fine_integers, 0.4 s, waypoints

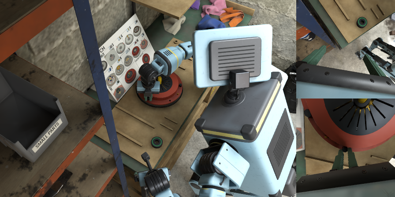R 530 47 78, 0 0 -100, -86 -51 0, 14. L 289 398 154, 33 -35 -88, -72 -70 0, 110. Base. Camera 89 724 1237, 31 -48 -82, -84 -55 0
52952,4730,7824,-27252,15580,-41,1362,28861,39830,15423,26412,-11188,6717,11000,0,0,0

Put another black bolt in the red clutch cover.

52927,4663,7168,-27246,15595,-29,15,28853,39827,15422,26412,-11187,6717,11000,-1,5,0
